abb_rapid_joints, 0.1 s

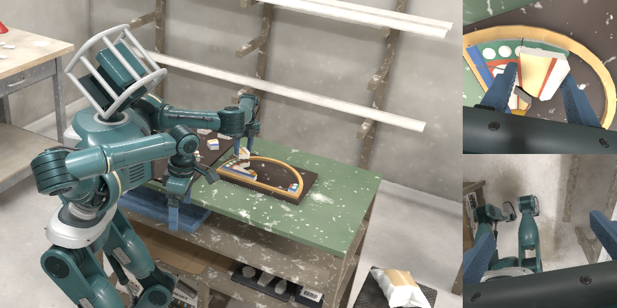R joints -9 128 37 119 -46 90 -135, 321 -265 1137, 0 0 -100, 0 -100 0, 110. L joints 99 -8 101 102 83 78 44, 364 499 914, 0 0 -100, 69 72 0, 52. Torso joints 359. Base. Camera 609 -1355 1965, -13 86 -50, 98 20 8
T_ROB_R: MoveAbsJ [-9.4,128.0,37.2,118.7,-45.9,90.3,-135.1], vmax, fine, tool0;
T_ROB_R: g_MoveTo 110.0;
T_ROB_L: MoveAbsJ [99.2,-8.2,101.3,102.1,82.8,78.3,43.9], vmax, fine, tool0;
T_ROB_L: g_MoveTo 51.6;
Set_torso [359.3];
Set_base [0.0,0.0,0.0];

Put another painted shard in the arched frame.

T_ROB_L: MoveAbsJ [98.4,-10.6,102.3,97.2,83.0,78.7,46.6], vmax, fine, tool0;
T_ROB_L: g_MoveTo 41.6;
Set_base [0.1,-0.1,0.0];
